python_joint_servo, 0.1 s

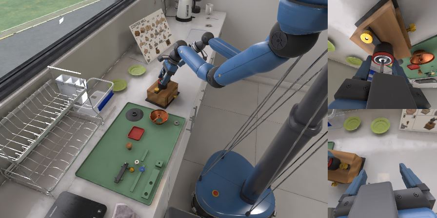R joints 6 8 95 19 -67 -29, 620 -206 1003, 62 24 -75, 36 -93 0, 94. L joints -30 32 62 -27 -89 -103, 620 23 989, 30 34 -89, -74 67 1, 58. Torso joints 822. Base. Camera 91 845 1737, 37 -59 -71, -84 -54 1
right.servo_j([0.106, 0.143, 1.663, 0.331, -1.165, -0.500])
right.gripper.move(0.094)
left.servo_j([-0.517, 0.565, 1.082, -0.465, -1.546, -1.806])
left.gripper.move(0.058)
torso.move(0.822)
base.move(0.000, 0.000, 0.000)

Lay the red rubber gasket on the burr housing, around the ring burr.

right.servo_j([0.105, 0.145, 1.661, 0.331, -1.165, -0.500])
left.servo_j([-0.516, 0.558, 1.088, -0.462, -1.537, -1.802])
left.gripper.move(0.072)
